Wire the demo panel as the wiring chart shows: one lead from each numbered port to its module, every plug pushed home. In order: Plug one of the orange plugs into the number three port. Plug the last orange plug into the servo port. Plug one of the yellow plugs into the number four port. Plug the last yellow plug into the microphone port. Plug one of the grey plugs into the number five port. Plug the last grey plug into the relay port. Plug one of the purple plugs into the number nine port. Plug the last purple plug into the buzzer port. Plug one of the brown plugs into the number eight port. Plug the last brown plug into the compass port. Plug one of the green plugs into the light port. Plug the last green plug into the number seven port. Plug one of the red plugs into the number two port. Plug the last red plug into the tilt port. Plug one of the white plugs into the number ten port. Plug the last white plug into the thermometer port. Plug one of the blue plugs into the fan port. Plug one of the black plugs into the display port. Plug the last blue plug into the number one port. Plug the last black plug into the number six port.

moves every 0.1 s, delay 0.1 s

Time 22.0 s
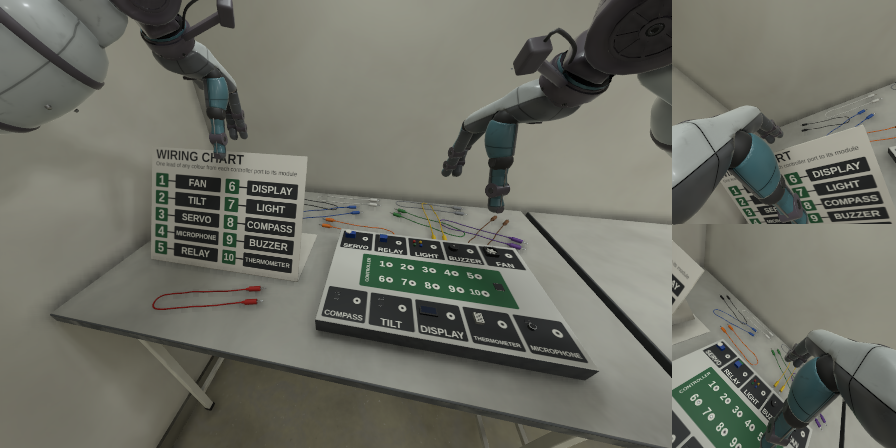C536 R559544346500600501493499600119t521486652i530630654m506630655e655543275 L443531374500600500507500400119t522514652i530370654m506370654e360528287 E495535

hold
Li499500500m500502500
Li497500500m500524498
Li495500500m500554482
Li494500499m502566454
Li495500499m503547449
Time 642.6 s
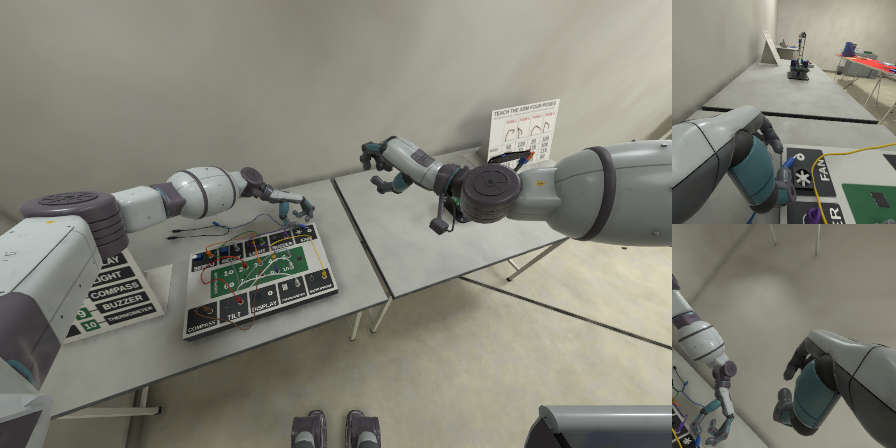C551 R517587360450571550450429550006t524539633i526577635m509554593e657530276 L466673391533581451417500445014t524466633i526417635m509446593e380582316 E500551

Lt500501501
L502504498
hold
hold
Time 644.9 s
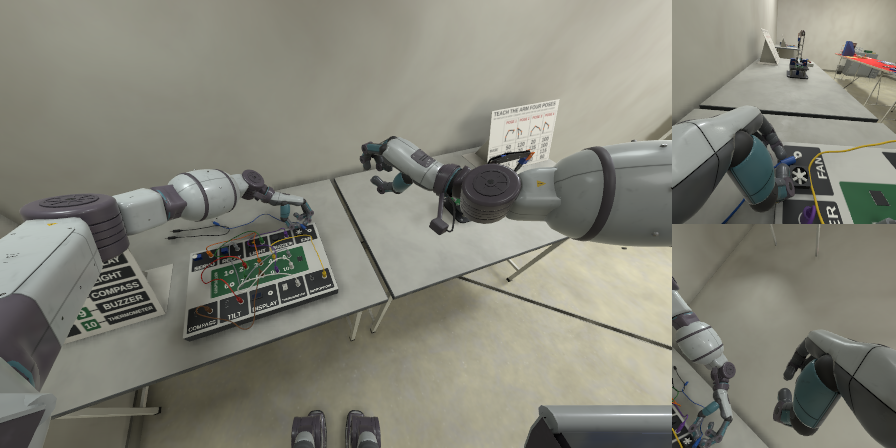C551 R517586360450571550450429550006t524539633i526577635m509554593e658530277 L467674391533581451417500444001t524460633i527432636m509446593e380582316 E500551

Lt501498499i501503498m500500497
Lt500496500m500500496
Lt500497500i500503499m500500497
Lm500500497
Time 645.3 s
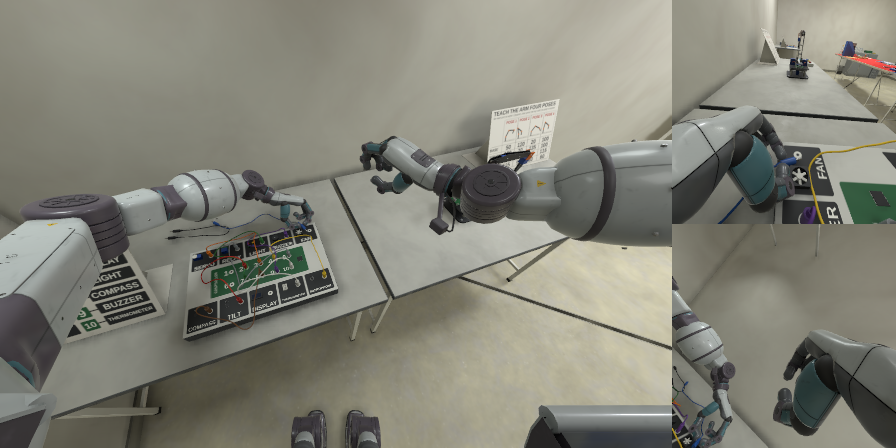C551 R517586360450571550450429550006t524539633i526577635m509554593e658530277 L467674391533581451417500444000t524460632i528433635m509446590e380582316 E500551

hold
hold
L501498499
L501493499
L501486499
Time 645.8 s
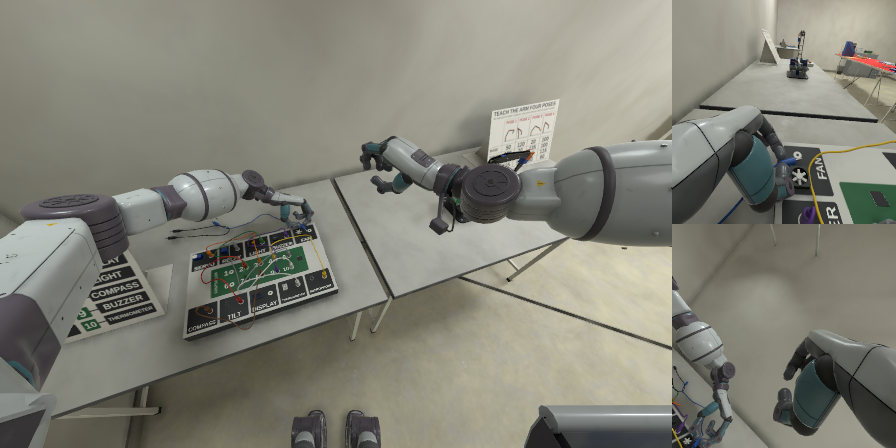C551 R517587360450571550450429550006t524539633i526577635m509554593e658530276 L467674390533581451417500444000t524459632i527433635m509446587e380582316 E500551

L500481500t501496499i501505498m500500499
L500478500t501495499m500500497e492485500
L500478500m500500496
L500484500i501505497m500500496
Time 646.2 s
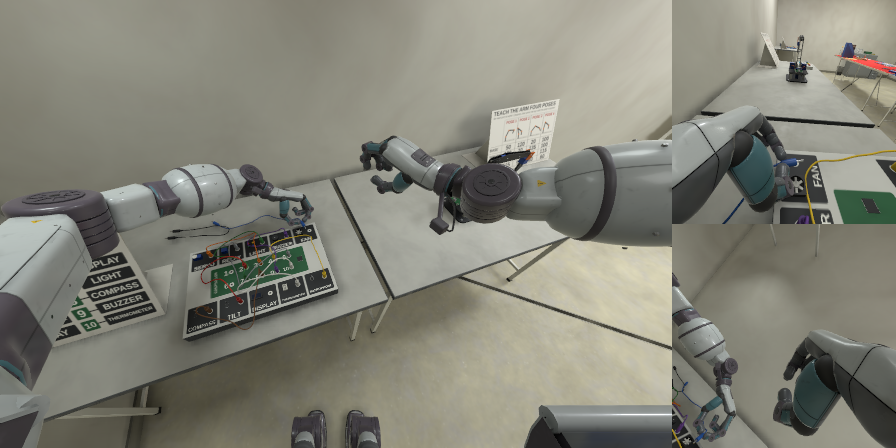C551 R517586360450571550450429550006t524539633i526577635m509554593e658530276 L467667390533581452417501444000t524459633i528433636m509446586e377578315 E500551

L500492500i501506497m500500496
hold
Lm500499497
hold
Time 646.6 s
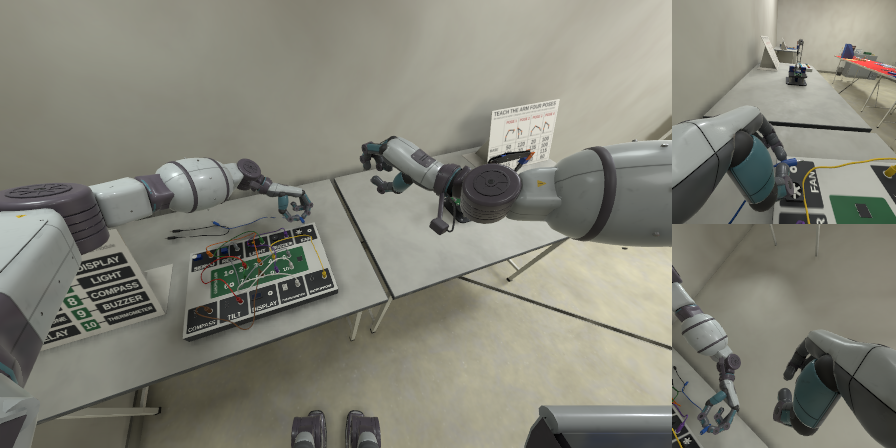C551 R517586360450571550450429550006t524539633i526577635m509554593e658530276 L467662390533581451417501444000t524459633i528433636m509446581e375575315 E500551

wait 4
L501501500
hold
hold
hold
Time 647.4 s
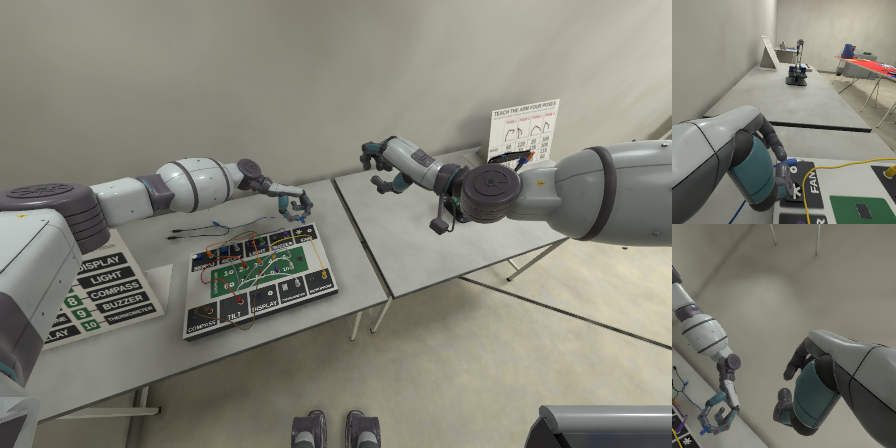C551 R517586360450571550450429550006t524539633i526577635m509554593e658530276 L467663390533581451417501444000t524459633i527433636m509445579e375575315 E500551

R496507508500498497500 L500493499506496504500
R491514515500496494500 L500487499511493508500
R489515517501495492500 L499484499514492510500t501494498m500499499
R490515516501495492500 L500488499514492511500i501507496e482461495
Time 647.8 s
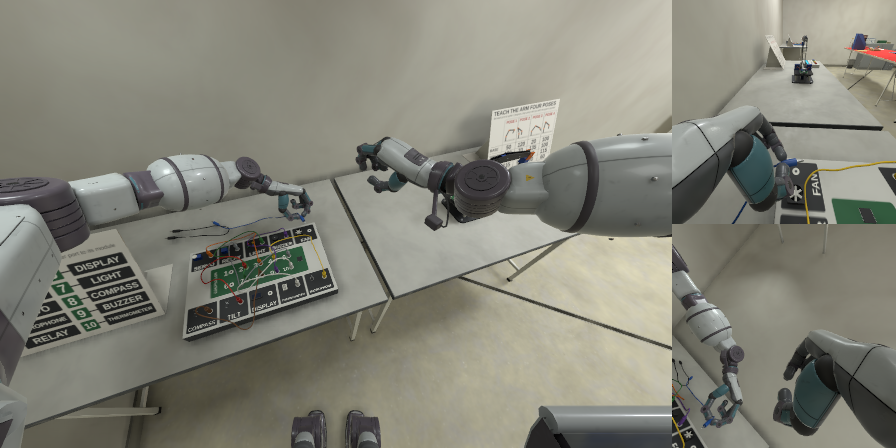C551 R515590364452573548445432548006t524539633i526577635m509554593e655530280 L467659390530587461420500439000t524459633i527433636m509445579e370571313 E500551

R493513515501495493500 L501489499514491511500t502492497i502508495e488455500
R494511513501495494500 L502487499514491511500t502491496i502509494e494449504
R495510510501496495500 L502490498512493510500t502490496i502510494e501453507
R495509509501496495500 L502492498510494509500t502489495i502511493e506459509
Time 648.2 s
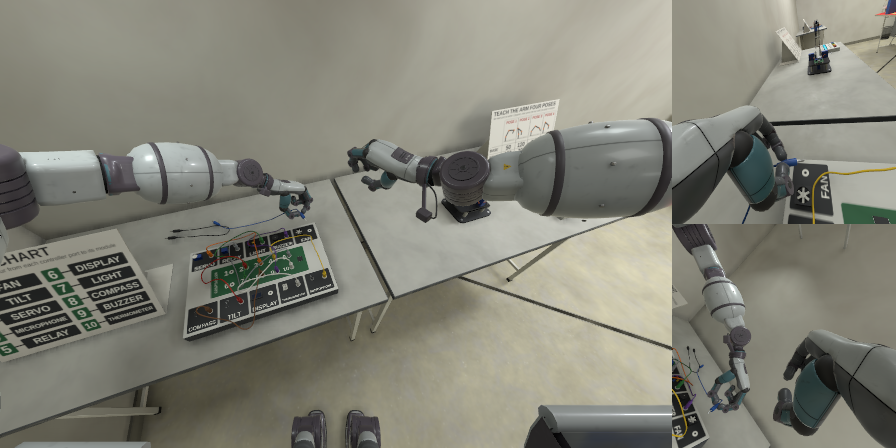C551 R512595370456577546435437542006t524539633i526577635m509554593e650527289 L467656391519597482428501430000t524459633i528433636m509444578e365553313 E500551

R496507508501496496500 L501493499508495509500e508465509
R496507508501496496500 L501495498507495508500e506477506
R496506507501497497500 L502495498507495508500e500492501
R496505507502497497500 L502494498507495508500t501491496i501510494e495508495
